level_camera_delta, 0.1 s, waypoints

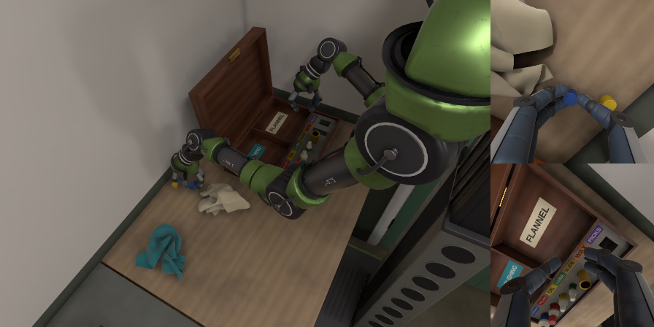R 183 863 923, 1 100 0, 98 0 18, 34, tips 0 -26 145, 12 25 146, -12 25 147. L -221 966 661, 0 100 0, -100 0 -1, 10, tips 0 14 144, 12 -13 146, -12 -13 146. Base. Camera 983, -3 79 61, 100 3 0

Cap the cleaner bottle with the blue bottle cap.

R500500500500500500501t500501500i500500500m500501500 L510440500500501500490t500486494i500511496m500511496 B500500500
